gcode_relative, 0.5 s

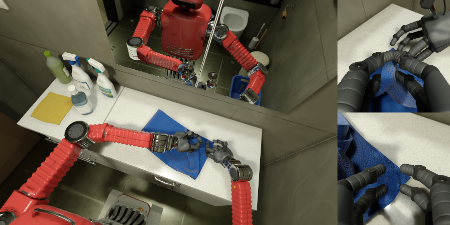R 635 -372 30, 61 47 -64, 59 -81 -4, 20, tips 18 -19 145, 18 17 145, -18 17 145, -18 -18 145. L 591 -284 115, 46 -69 -56, -83 -56 1, 0, tips 19 4 147, 18 -6 148, -18 -8 147, -18 8 148. Camera 257 -206 922, 48 11 -87, 32 -95 5

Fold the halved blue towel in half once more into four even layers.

T1 G91 G1 X-2.9 Y4.7 Z1.0 A-2.4 B-1.7 C0.0 S13.4
T1 M100 (thumb) 0.0 2.3 0.4
T1 M100 (index) 0.0 -0.9 1.2
T1 M100 (middle) 0.0 -0.7 1.3
T1 M100 (ring) 0.0 0.6 1.0
